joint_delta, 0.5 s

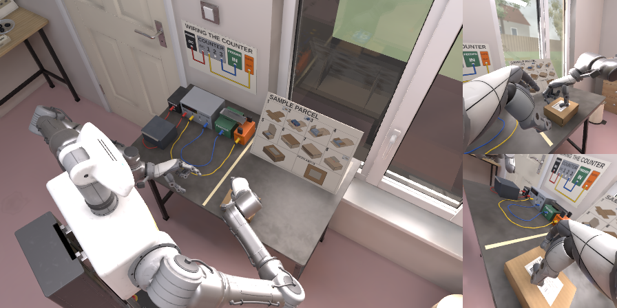R joints 37 29 -76 104 25 -37 37, 488 86 59, -6 24 -97, 55 82 17, 24, tips 15 23 123, 17 79 123, 7 47 80, -11 44 71. L joints -10 70 -41 144 141 31 -63, 361 184 168, 36 -62 -70, -89 0 -46, 50, tips 11 -6 134, 16 -96 136, 7 -48 81, -11 -44 71. Torso joints 808. Base. Camera 50 -558 1463, 33 47 -82, 79 -62 -4

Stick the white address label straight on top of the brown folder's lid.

R493487499483493506496499t500499500i499500500m500500500r500500500 L502500500498502499500499t500500500i500500500m500500500r500500500
